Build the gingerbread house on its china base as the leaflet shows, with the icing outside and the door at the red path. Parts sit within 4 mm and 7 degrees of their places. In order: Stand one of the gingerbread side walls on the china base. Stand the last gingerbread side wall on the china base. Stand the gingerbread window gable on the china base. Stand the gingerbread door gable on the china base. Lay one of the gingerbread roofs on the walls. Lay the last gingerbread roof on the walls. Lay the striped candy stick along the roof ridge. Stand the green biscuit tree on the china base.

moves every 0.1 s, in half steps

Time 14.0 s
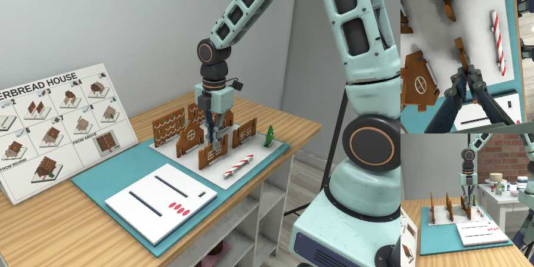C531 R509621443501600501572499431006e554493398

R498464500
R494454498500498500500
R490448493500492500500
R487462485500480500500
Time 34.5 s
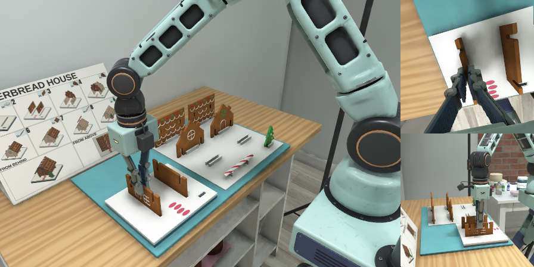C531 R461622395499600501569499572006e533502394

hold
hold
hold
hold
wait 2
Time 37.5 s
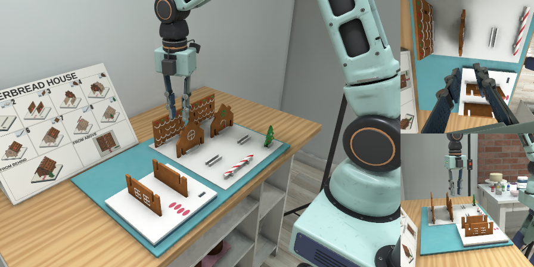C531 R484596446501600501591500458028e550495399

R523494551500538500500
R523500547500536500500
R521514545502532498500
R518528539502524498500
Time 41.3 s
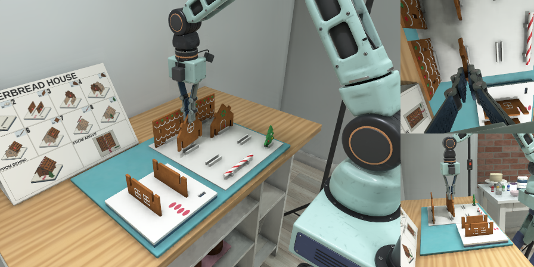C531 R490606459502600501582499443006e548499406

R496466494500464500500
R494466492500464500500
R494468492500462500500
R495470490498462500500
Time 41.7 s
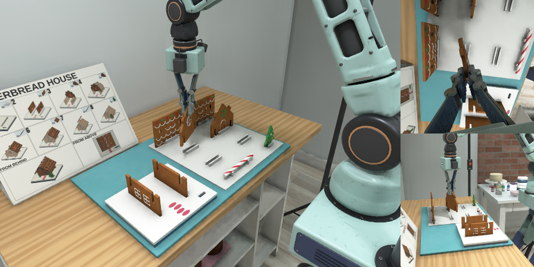C531 R489599457501600502595499468006e551497405

R495472488498462500500
R491478485500462500500
R491484483500464500500
R491486481500464500500
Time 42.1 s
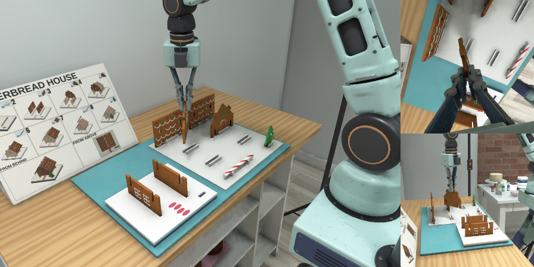C531 R486594454501600501600499496006e552496403

R491488481500462500500
R489490481500462500500
R487492481500464500500
R487494479500464500500
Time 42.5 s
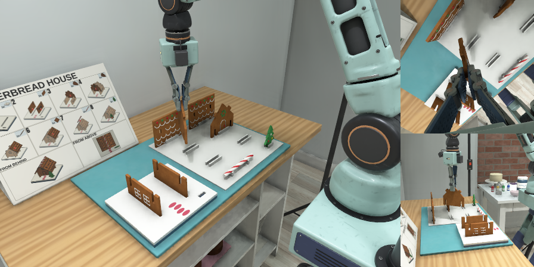C531 R484592450500600502597499524006e553495402

R487494479500462500500
R487494477498462500500
R487494477498464500500
R487496477500464500500
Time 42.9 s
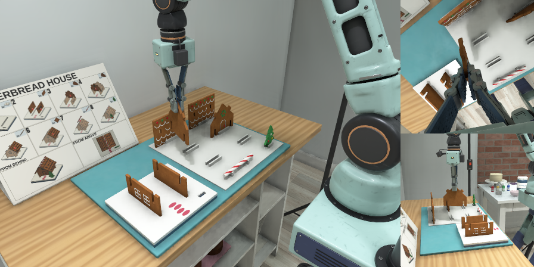C531 R481591445500600501586499550006e553495402

R487496477500462500500
R487494477500462500500
R487494477500462500500e504502504
R485496477500462500500
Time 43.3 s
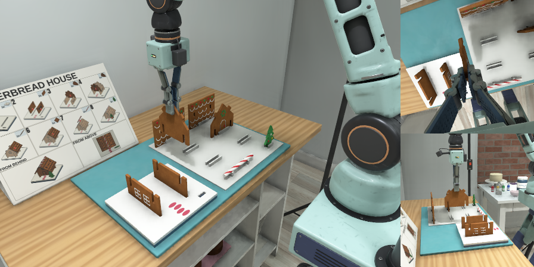C531 R477590440499600502568499573006e554495402

R485498477500464500500
R485498477498464500500
R487498477498464500500
R485500477500464502500
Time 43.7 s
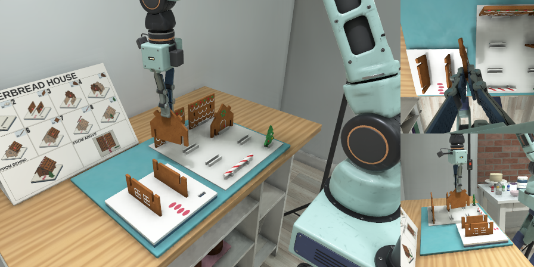C531 R474589434499600501545500589006e553495402

R485500475500462502500
R485498475500462500500
R485500477500464500500
R483500477500462500500
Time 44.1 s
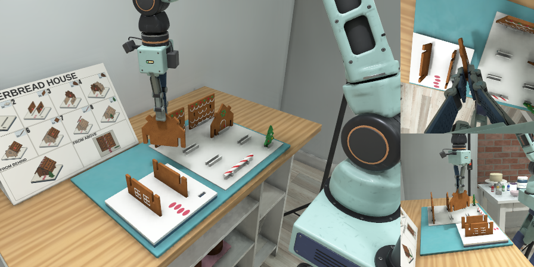C531 R471589429499600501518500598006e552495402

R485500475500462500500
R486500473500462500500
R486502473500462500500
R485502475500464500500
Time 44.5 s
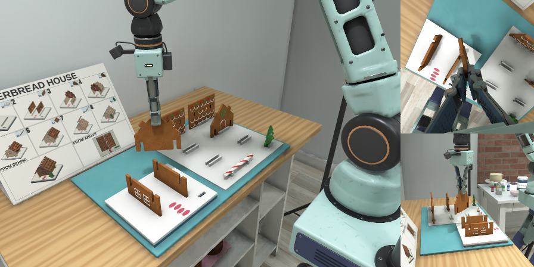C531 R468590423499600500489499599006e551496402

R485502475500464500500
R485502475500464500500
R485502475500462500500
R485502475500462500500
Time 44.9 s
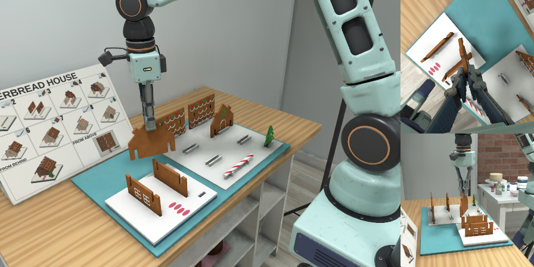C531 R464590417499600500462499592006e549497403

R485502477500464500500
R485502477500464500500
R485502477498464500500
R487500479500466502500
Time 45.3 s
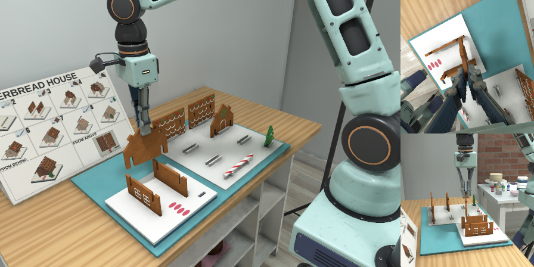C531 R461591412499600499438500579006e547499404

R491502483500470502500
R493506486500480500500e495508512
R495514490500488500500e493508512
R496518496
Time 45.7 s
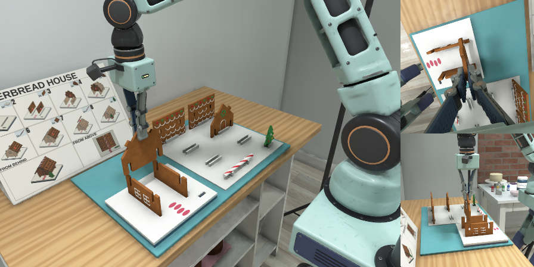C531 R460593409498600499428499569006e546500405

R500516498
R502510500
hold
hold
hold
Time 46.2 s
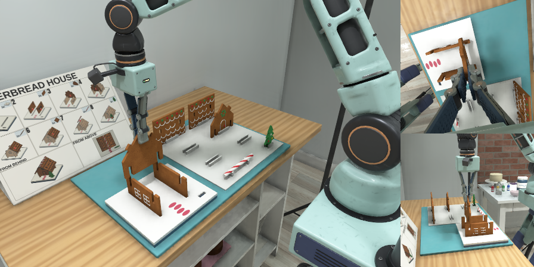C531 R460594409498600499428499569006e545500406

R498504502
R498510502
R498518502
R498524502
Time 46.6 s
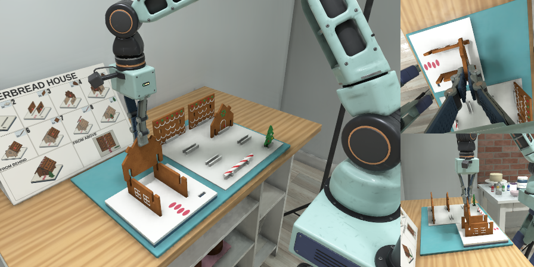C531 R460597409498600499428499569006e545501406

R500528500
R500526500500498500500
R502518498
R502510498
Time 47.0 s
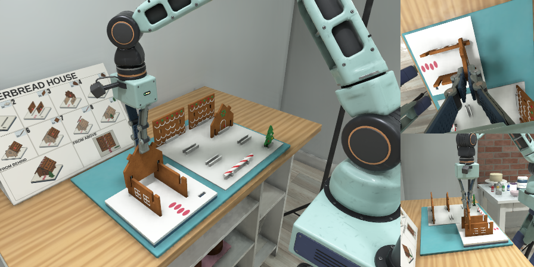C531 R460602409498600499427499569006e543502407

R500504500
hold
hold
hold
R500502498
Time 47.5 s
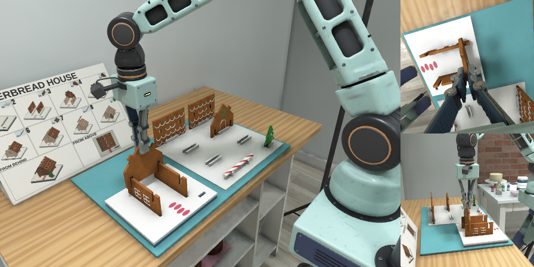C531 R460603409498600499427499569006e543502408

R500504498
R500506498
hold
R500506500
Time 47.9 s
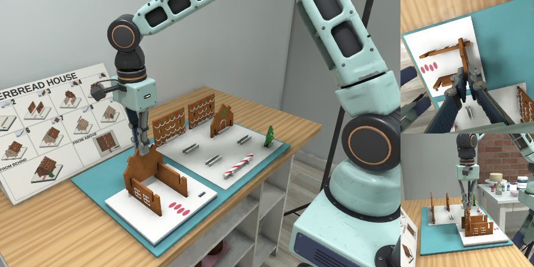C531 R460604409498600499427499569006e543503408

R500506500
hold
hold
hold
R502506500
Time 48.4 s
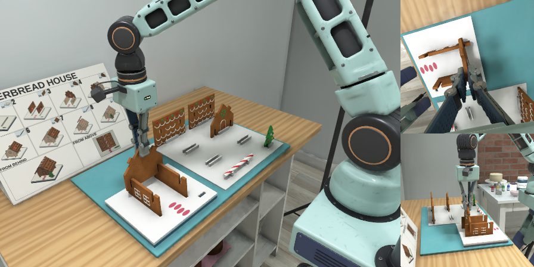C531 R460605409498600499427499569006e542503408

R502510500
R502516500
R500516500
R500516500
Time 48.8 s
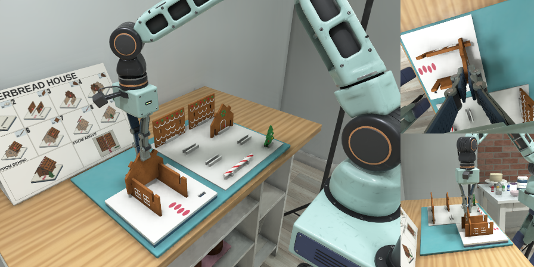C531 R460608409498600499427499569006e542504408

R500516500
R500514500
R498510500
R500506500
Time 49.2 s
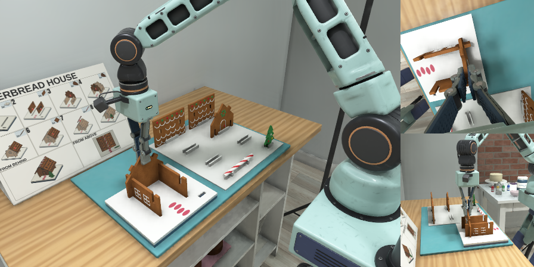C531 R460611409498600499427499569006e541505409

R500504500
hold
hold
R500502500500500500522
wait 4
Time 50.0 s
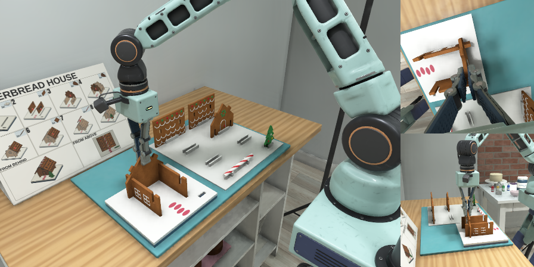C531 R460611409498600499427499569006e541505409

hold
hold
hold
hold
hold
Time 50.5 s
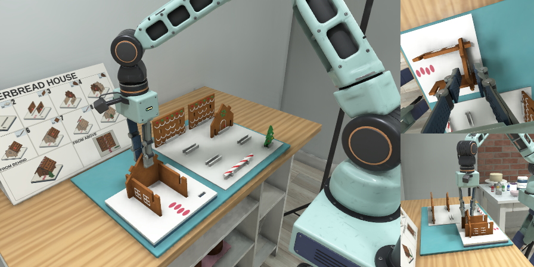C531 R460611409498600499427499569028e541505409

R500488500
R500474500
R500460500
R502450502
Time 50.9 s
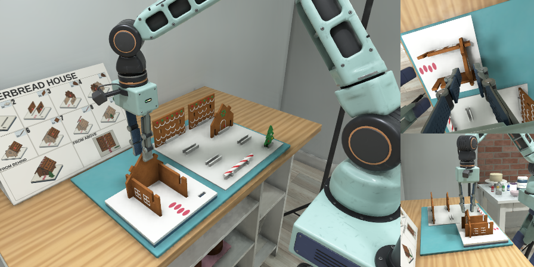C531 R460605409498600499427499569028e542503408

R513446519
R528450540
R543470559
R554492569
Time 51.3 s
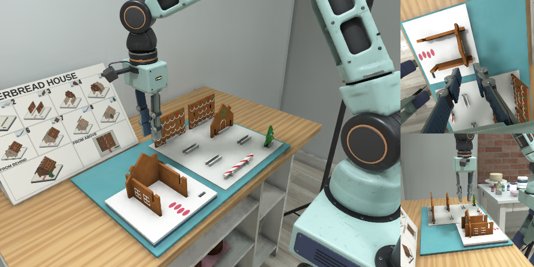C531 R467596418498600500427499569028e549499407

R554502573
R552502575
R554500577e535500522
R555498581500502498500
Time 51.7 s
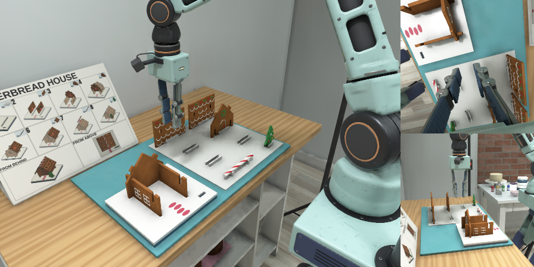C531 R479596435498600499427499569028e558498410

R554500579
R552502577
R554502577
R554500575
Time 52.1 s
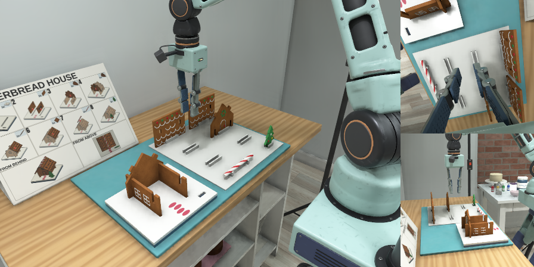C531 R490596452498600499428500569028e564498415

R552500573
R554498577
R554498579
R552498579
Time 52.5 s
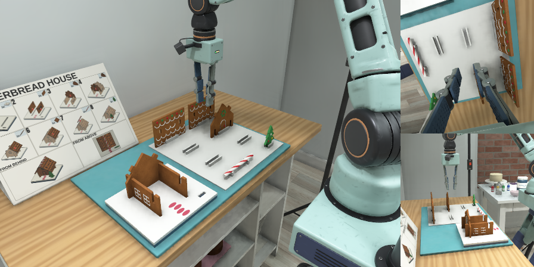C531 R502596469499600499428500569028e569500419

R556500579
R556502577
R554514573
R546528565
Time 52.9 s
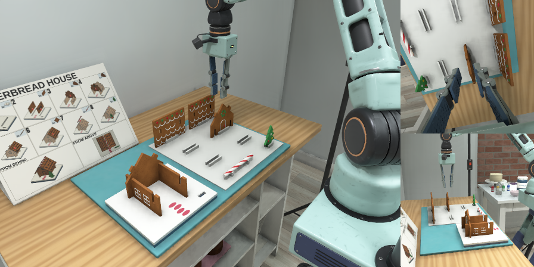C531 R514598485499600499428500569028e573504426

R528546540e514524531
R509556513502500500497
R500554498
R498544498502500500496
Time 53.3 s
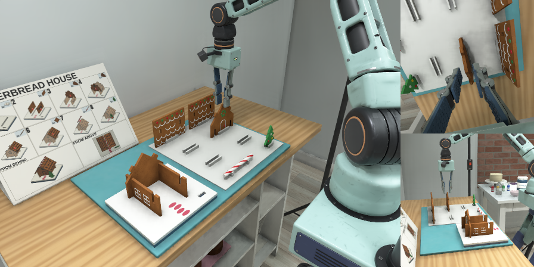C531 R516609489499600499428500569024e575509431

R500534498
R500526500500500500500
R500516500
hold
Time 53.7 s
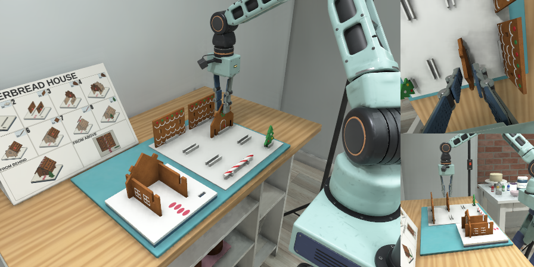C531 R516614489499600499428500569024e574511433

hold
hold
R502500498500500500493
R502500498500500500476
hold
